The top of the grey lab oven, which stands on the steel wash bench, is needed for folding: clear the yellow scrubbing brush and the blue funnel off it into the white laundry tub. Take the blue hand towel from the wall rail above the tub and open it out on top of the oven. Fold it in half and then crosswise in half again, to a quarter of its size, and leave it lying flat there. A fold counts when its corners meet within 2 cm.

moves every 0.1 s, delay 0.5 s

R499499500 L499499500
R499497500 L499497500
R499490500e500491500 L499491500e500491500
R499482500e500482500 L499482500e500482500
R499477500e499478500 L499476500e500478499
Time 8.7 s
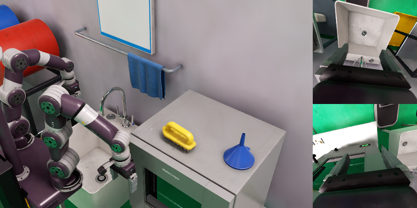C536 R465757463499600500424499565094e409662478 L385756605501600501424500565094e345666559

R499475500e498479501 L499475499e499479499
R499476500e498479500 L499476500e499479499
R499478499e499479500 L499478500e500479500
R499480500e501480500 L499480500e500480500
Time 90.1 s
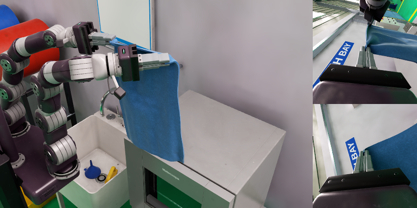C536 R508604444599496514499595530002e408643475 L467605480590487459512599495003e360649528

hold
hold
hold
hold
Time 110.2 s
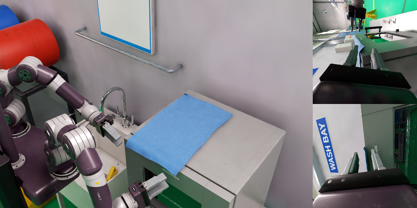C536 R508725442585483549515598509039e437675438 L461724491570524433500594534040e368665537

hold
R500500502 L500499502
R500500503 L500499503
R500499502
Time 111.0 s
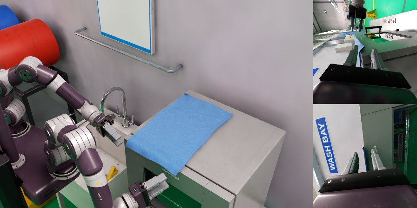C536 R508725442585483549515599509039e438675438 L461724491570524433500594534040e368665537

R508494508497500504500 L509500490499494501500
R510494509498500504500 L509499489499494500500
R510495509498500503500 L510499490500496500500
R510497508 L510499491500498500500
R509498507 L509499492500498500500
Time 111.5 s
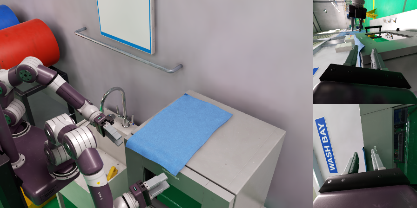C536 R509725443585484549513599508039e438673439 L463724490571524434499594533040e369665536

R507499506500500501500 L508499494
R503499504 L504499497
L500499500
hold
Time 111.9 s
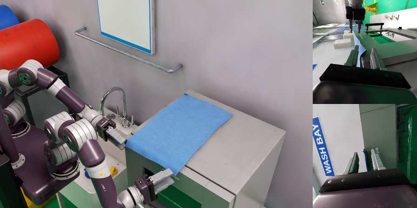C536 R514723446586490550509600505039e439670443 L467724485576524439496595532037e371667532

R498498501499500500487 L498499501500500500489
hold
hold
hold
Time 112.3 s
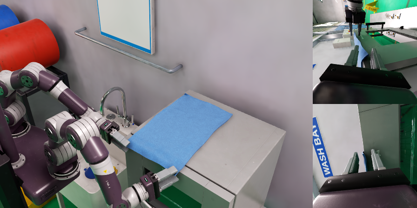C536 R517723448586491550507600505039e440670444 L471724482576524440495595532037e372668531

R499499501500500500487 L499500501500500500487
R499499501 L499499502
R499499501500500500493 L499498502500500500493
R500498502500500500493 L500497502500500500493
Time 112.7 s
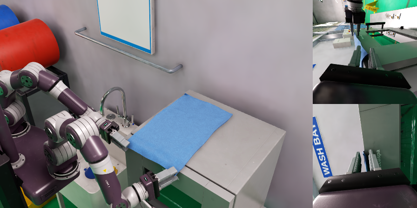C536 R516722448586492550507600504026e439670445 L470724482576524440495595532026e372668531

L500497502
hold
R499498501
hold
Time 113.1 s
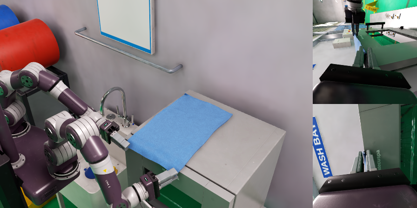C536 R517722448586492550507600504003e439670445 L470724482576524440495595532004e372668531

hold
hold
hold
hold
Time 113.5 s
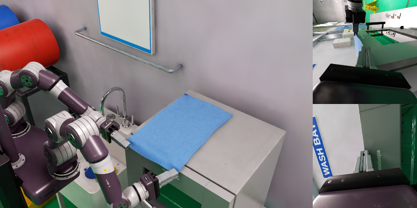C536 R517722448586492550507600504003e439670445 L471723483576525440495594532004e372668531

L498499501
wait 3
R499496501 L499496501497499502500
R499492501499500501500 L499492501494498504500
R498489502 L498489501493498505500
R498488502499500502500 L498488501492497506500
R498488501499500502500 L498488501491497506500
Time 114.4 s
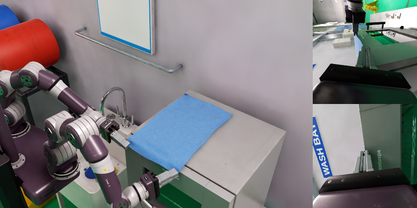C536 R517722448586492550507600504003e439669445 L471723483576524440495595532004e372668531

R498488501499500502500 L498488501491497506500
R498486501498500503500 L499487501490497507500
R499484501497500503500 L499485501490497508500
R499482502497500504500 L498483502489497508500
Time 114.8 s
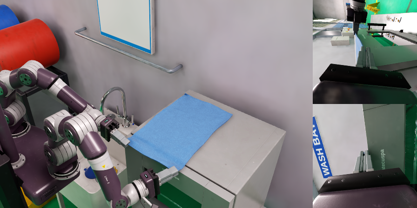C536 R517718448586494550505600503003e437666447 L470719483577524441486597522004e370665531

R498481502497499505500 L498481502488496508500
R498480502497499505500 L499481502488496508500
R498480501497499505500 L499481501489496508500
R499480501497499505500 L499481501489496508500
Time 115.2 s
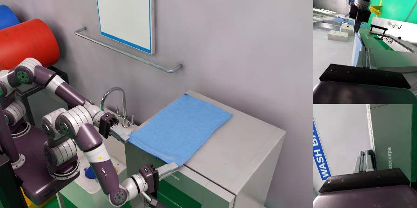C536 R517712448587499550501600500003e433661451 L470713483577524440475597507004e369662532

R499479501497500504500 L499481501488496508500
R499480502497500504500 L498481501488496508500
R498480502497499505500 L498481502488496508500
R498481502497499505500 L498481502488497508500
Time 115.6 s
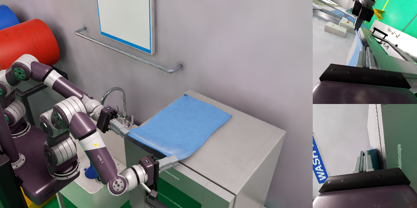C536 R516704449586508551493600496003e428656455 L470705483577524441463592488004e366659532

R499480502497499504500 L499481502488497508500
R499480501497500505500 L499481501488496508500
R499481501497500505500 L499481501488496508500
R498481502497499504500 L498481501489496508500
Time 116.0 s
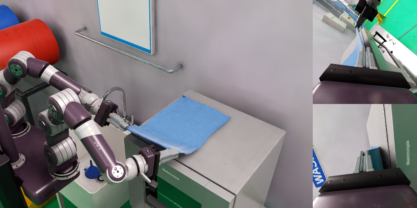C536 R516696449584516551486599492003e424652460 L470697483578523441453583470004e363655533

R498481502497499504500 L499483502489497508500
R499485501498500503500 L499486502491498506500
R499491501499500502500 L499491502495498503500
R499495501499500501500 L499495501497499501500
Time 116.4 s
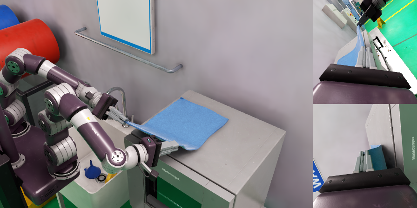C536 R516688449583525551479597487003e421649463 L470689483578522441445569453004e361653534

hold
L498499501500500500500
hold
hold
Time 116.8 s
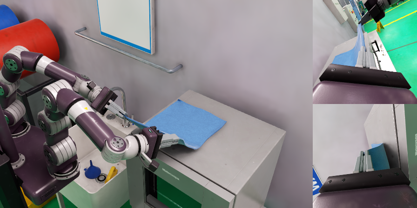C536 R516682449581530550474595484003e419648465 L470684484578522441441557443004e360651534

hold
hold
hold
R498499501
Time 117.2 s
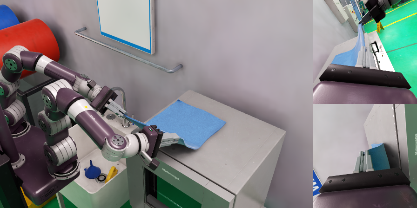C536 R516681449581531550474595484003e419647465 L470683484578522441441556442004e360651534

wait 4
L499499501
hold
hold
hold
R503495506499499502500 L503494507497498502500
R508490513498499504500 L509489514494497504500
R513486520496499506500 L515484522491495506500
R517483525495499507500 L520480529488494508500
R519482529495499507500 L523479533486493508500
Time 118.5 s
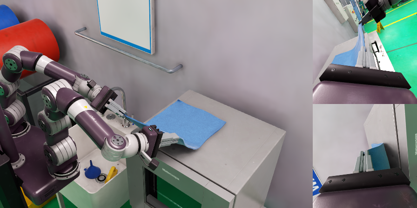C536 R516681449581531550474595484003e419647465 L470683484578522441441556442004e360651534

R521485530495499508500 L524482534486493508500
R522489531495499507500 L525485534486493508500
R523493532495499507500 L527490536485492508500
R524498532495499506500 L528497537485492508500
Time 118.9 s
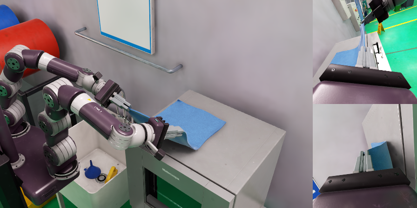C536 R522676456577540550466592478003e421647467 L477677492580522444440542432004e363651536

R524504533496499506500 L528504537486492507500
R523511532496499505500 L527510537487492506500
R521515529497499504500 L525516535488493505500
R519517527497498504500 L524520534489493504500
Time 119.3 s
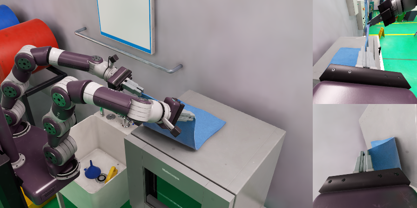C536 R532671470571553547456585471003e428648469 L489671507583521448444519419004e371654540

R518518526497498504500 L523521532489493504500
R517519525497499504500 L522522530488493504500
R517519523498499503500 L520523528488493504500
R515519521498499502500 L517524525489493503500
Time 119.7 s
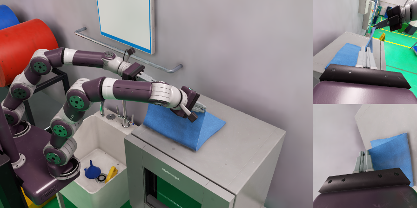C536 R544676483565561545450579465003e439652472 L502675523585521452452496412004e382662546

R513520519498499502500 L515524521489493503500
R511518517498499502500 L512521518489493503500
R509517514499499502500 L510519516490494503500
R507515511499499501500 L507516512491495503500
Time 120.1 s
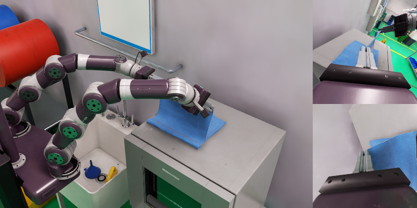C536 R553684494560567544445574460003e450659476 L513685536588519458462478410004e392673551

R505513509499500501500 L505514509491495502500
R504512509499500501500 L503512508491495502500
R504511508499499501500 L502511507492496503500
R504512507499499501500 L503511507492496503500
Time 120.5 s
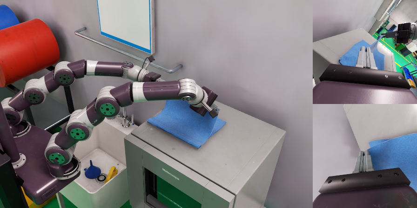C536 R559693502556571543443570457003e458665479 L520695545591518463472461412004e398682554

R504512507 L503510507492496502500
R503510507499500501500 L502510505493496502500
R501508505 L500506504495497501500
L498503502
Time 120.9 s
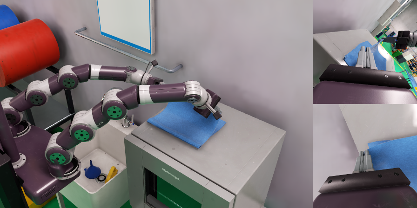C536 R563699506554573542442568456003e463670481 L523702549593518466480449417004e400687555

hold
hold
hold
R498499500
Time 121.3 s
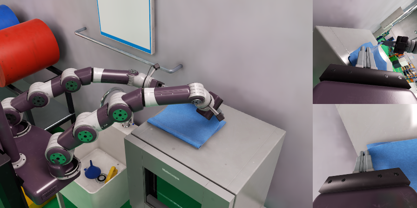C536 R565705509553574541441567454003e466674483 L525706551594518470486440421004e402690556

hold
L497499499
L496498499
L495498499
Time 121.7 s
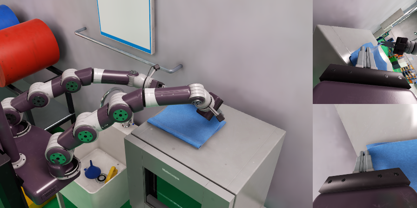C536 R565705509553574541441567455003e466674483 L525706551594517470486440422004e402691556

hold
hold
hold
R498502501 L498502501496499501500
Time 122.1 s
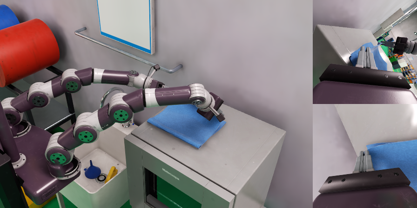C536 R565705509553574541441567455003e466674483 L525706551594517470486440422004e402690556

R499505502 L499504502493498502500
R500505502 L499504503493498502500
R500505502 L499504503493498501500
R500506503 L499504503492498501500
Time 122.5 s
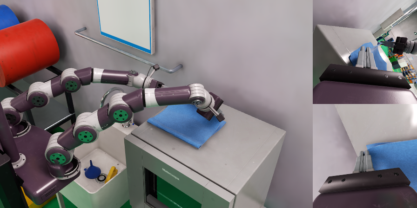C536 R565705509553574541441567455003e466674483 L525706551594517470486440422004e402690556

R499506503 L499504503492497502500
R499506502 L500504503492497502500
R500506502 L500504502492498502500
R500507503 L499505502492498501500
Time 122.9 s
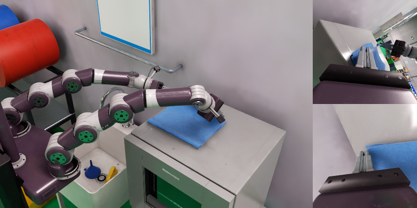C536 R566707510553574541441567455003e467675483 L526708552594517471490431428004e403692556

R500506503 L499505503493498501500
R499505502 L499504503494498501500
R498503501 L498503502495498501500
R498501500 L497501500497499501500
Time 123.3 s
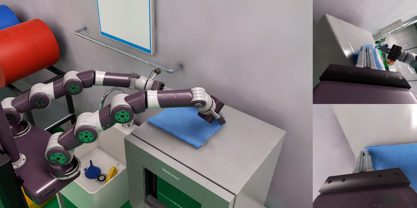C536 R567711511553574541441567455003e468676484 L527711554594517472495423437004e404695557

hold
hold
L497499500
hold
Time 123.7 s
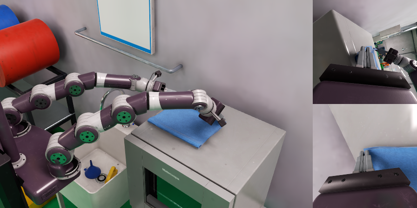C536 R568714512553574541441567454003e468677484 L528713555595516473498417445004e404697557

hold
hold
hold
R496498499 L496498499
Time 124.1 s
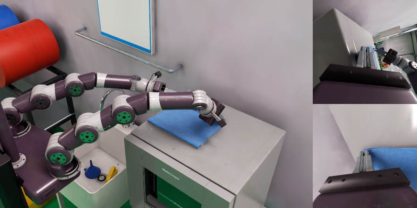C536 R568714512553574541441567455003e468677484 L528713555595516473499416445004e405697557

R495498499
L495499499
R497499499
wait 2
R498499500500500500515 L497499500499500500514
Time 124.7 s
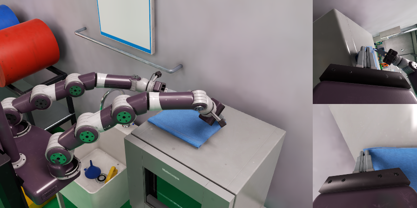C536 R568714512553574541441567455003e468676484 L528713555595516473498416445004e405697557

L497499500
hold
hold
hold
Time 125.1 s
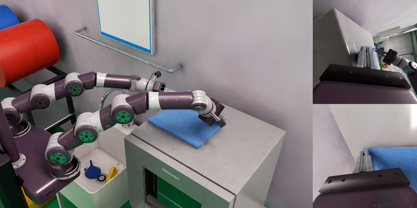C536 R568714512553574541441567455003e468676484 L528713555595516473498416445004e404696557

hold
R498498501 L495499500
R503498507502500498500 L491498504
R508497512503499495500 L487497508501500500500
R509495512503499494500 L485495509503501500500
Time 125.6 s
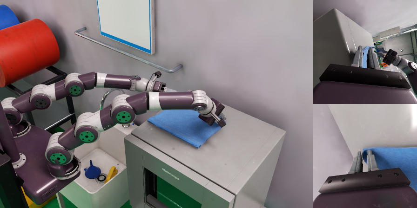C536 R568714512553574541441567455018e468677484 L528713555595516473499416446018e404697557

R506492510503500495500 L484494508506501500500
R501488505502499496500 L483491505510502501500
R496485499501499496500 L483489501513503501500
R494483496500499496500 L483488500516503501500
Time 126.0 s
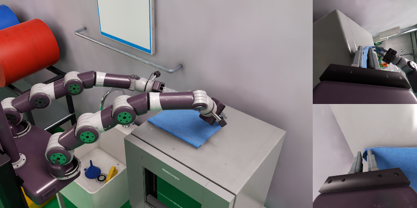C536 R570713515555572543444570456018e469679485 L526712557595516473499416445018e403693558

R493483497500499496500 L483489500516504502500
R494483498500499496500 L483489501516504502500
R494483498499498496500 L484489502516504501500
R495483498499498496500 L484488501516505501500
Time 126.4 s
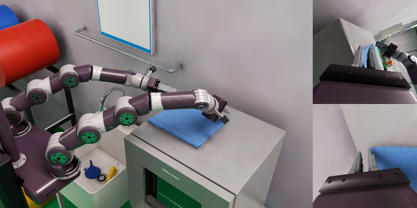C536 R573709517559567546449574457018e469679486 L520709560594520473497425434018e398685559

R495483497499499497500 L484488501515505502500
R494483497500499497500 L484489501514505502500
R494484497500499497500 L485490500513505501500
R495489498500499498500 L488493499510504501500
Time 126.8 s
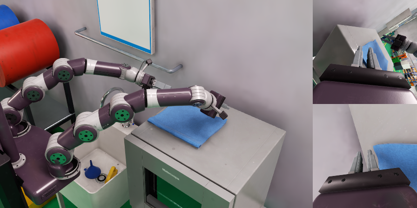C536 R571702516562564546454577455018e466674485 L514704560592528474494443418018e393677558

R496493499500500498500 L492494500506502501500
R498496500500500499500 L496498500503501501500
hold
R498499500
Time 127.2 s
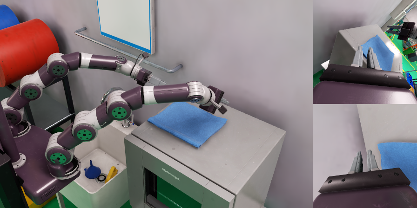C536 R569695515564561547459579454018e464672484 L508700561590535474488462408018e389671558

hold
hold
hold
hold
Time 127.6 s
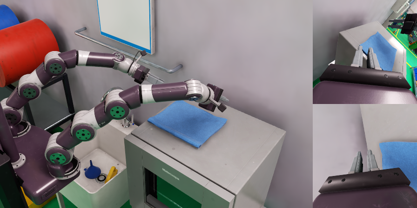C536 R569694515564560547460579454018e464671484 L506699561589538474487468406018e388669558

R497498500
L498499500
hold
hold
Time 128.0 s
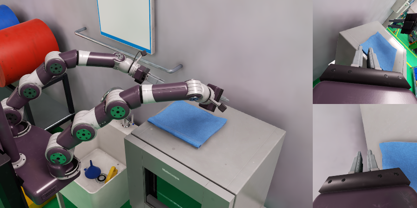C536 R569694515564560547460579454018e463671484 L506699561589538474487468406018e388669558

R496499499500500500503
R491500499502500503500 L495499498501501500500
R484502498504500507503 L492499497503501500500
R475505497505499511500 L490498495504502500500
R469505497506499514505 L488498494505503500503
R465507496506500516500 L486500493506504500500
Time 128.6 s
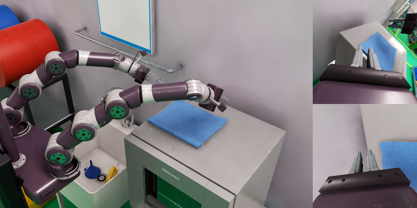C536 R569694515564560547460579454021e463670484 L507699561589538474487468406018e388669558

R464508496505500517505 L486499493507504500500
R465508497504500518500 L486499493507504500500
R466509497503500519505 L485500493507504501500
R468509497502500519500 L485500492507504501500
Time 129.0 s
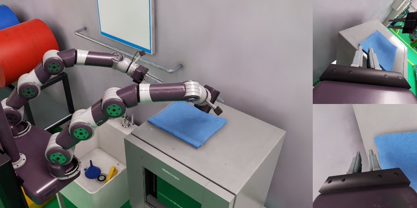C536 R560696514555565552448576460029e459666482 L503699559588539474484473405019e385667557

R470508498500499519504 L484499491507505500504
R472508499498499519500 L483499491507505500500
R475509500497498519504 L482500490507505500500
R477509500496498519500 L481501489508505500500
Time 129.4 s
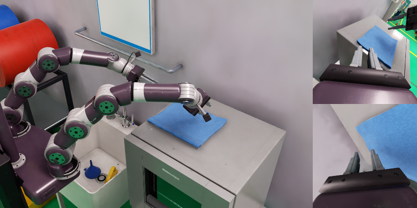C536 R546700513537573557430562466039e455663480 L498699556587542473478484404021e381663555

R478510501494498518504 L480501489509506500504
R478510501492498516500 L479501488509506501500
R479511502490498515503 L479501488508506501500
R483514502490497513500 L482500491507505500500
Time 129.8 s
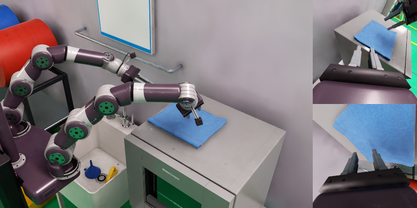C536 R534704513515581557416540465047e457664480 L491699552585545472471494404025e376658553

R488518503491497510500 L486500494505504500500
R494519503493497506500 L492501496503503500500
R499516502496497503500
R499509501498498502500 L498499499
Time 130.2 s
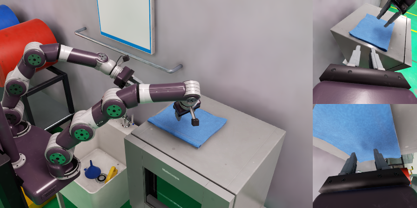C536 R526708513493588548410514460054e463669483 L483700547582549471463507407029e369654550

R498502499
hold
hold
R497499500
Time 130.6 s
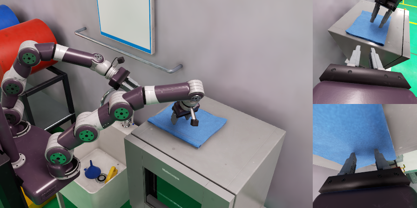C536 R524716515482591538411501455054e467676487 L480700546582550470460512409029e367653549

R498501500
R499502500
R498502500
R497502500
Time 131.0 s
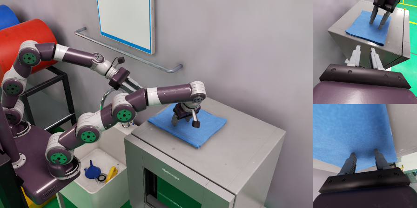C536 R524717514481591537411500455054e468677487 L480700546581550470460512409029e367653549

R497501498501503500500
R496501496501507500500
R495501493501512500500
R494501491501515500500
